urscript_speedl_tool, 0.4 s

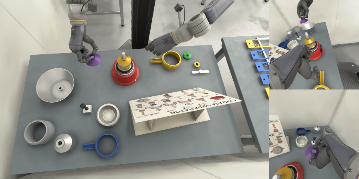R -172 545 334, 40 88 -24, -51 -1 -86, 11, tips 17 28 107, 18 64 108, 6 45 63, -10 42 56, -22 42 51. L 115 618 448, -16 93 34, 90 0 43, 26, tips 16 -18 107, 16 -76 107, 6 -44 74, -10 -40 66, -22 -39 59. Base. Camera 791, 2 94 33, 100 -2 0

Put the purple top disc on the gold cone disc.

speedl(in_tool([0.143, -0.163, 0.070, 0.25, 0.01, -0.49]), a=5) # right
rq_move(255) # right
set_thumb([0.000, 0.000, 0.000]) # right
set_index([0.000, 0.000, 0.000]) # right
set_middle([0.000, 0.000, 0.000]) # right
set_ring([0.000, 0.000, 0.000]) # right
set_little([0.000, 0.000, 0.000]) # right
speedl(in_tool([0.000, 0.000, 0.000, 0.00, 0.00, 0.00]), a=5) # left
rq_move(184) # left
set_thumb([0.000, 0.000, 0.000]) # left
set_index([0.000, 0.000, 0.000]) # left
set_middle([0.000, 0.000, 0.000]) # left
set_ring([0.000, 0.000, 0.000]) # left
set_little([0.000, 0.000, 0.000]) # left
set_base([0.000, 0.000, 0.000])
